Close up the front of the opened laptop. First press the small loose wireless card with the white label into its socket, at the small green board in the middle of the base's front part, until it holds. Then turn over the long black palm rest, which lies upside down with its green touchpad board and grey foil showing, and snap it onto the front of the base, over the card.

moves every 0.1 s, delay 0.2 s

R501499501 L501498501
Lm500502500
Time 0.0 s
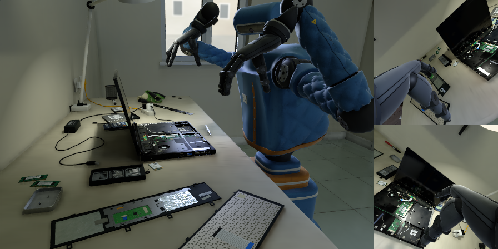C517 R500514504500600500401500484096t517487622i529606624m506607625r482607621e507496578 L539525408500600500599500516096t517513622i529394623m506393625r482393621e607538394

Lm500519499r501511502
Lm500544486r504542495
Li500501500m500554464r505563468
Lm500540458r503550450
Lm500517470r501522458
hold
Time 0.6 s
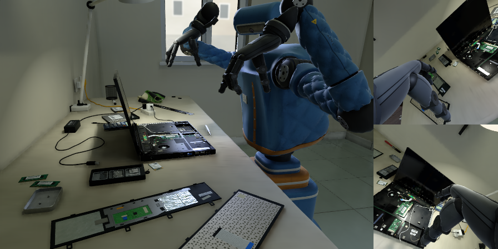C517 R500514504500600500401500484096t517487622i529606624m506607625r482607621e507496578 L539525408500600500599500516079t517513622i529395624m506439608r486439613e607537394

Lm500501494r500501493
Lm500500496r500499495
Rt507504501i500503499m500501500
Rt537526501i501512494m500509498r500504499
Rt558556488i503527483m500525493r499513495
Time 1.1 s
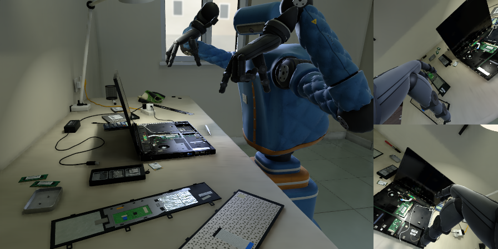C517 R500514504500600500401500484096t517487622i529606624m506607625r482607621e507496578 L539525408500600500599500516071t517513622i529395624m506456576r487461569e607537394

Rt549580467i504531477m500533487r497527485
Rt509586454i503523481m500529484r497530480
Rt482562464
Rt483528484m500510491
Rt490507498i500502498m500504496
